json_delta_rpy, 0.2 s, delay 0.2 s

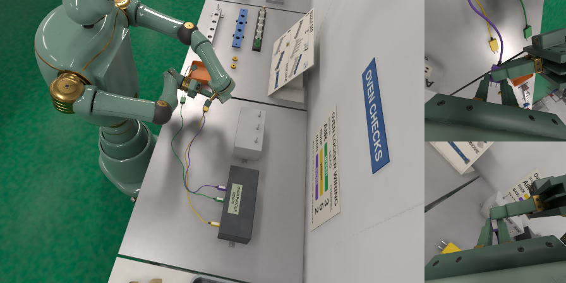R 508 77 126, 96 -10 -25, 18 -47 87, 12. L 523 85 137, -18 47 -87, -73 53 43, 24. Base. Camera 633 -757 1143, -7 50 -86, 98 20 4

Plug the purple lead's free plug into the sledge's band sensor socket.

{"right": {"grip": 0.00}, "left": {"position": {"x": 0.5, "y": -1.3, "z": 2.5}, "rotation": {"roll": 0.1, "pitch": -0.1, "yaw": 0.0}, "grip": 0.38}}
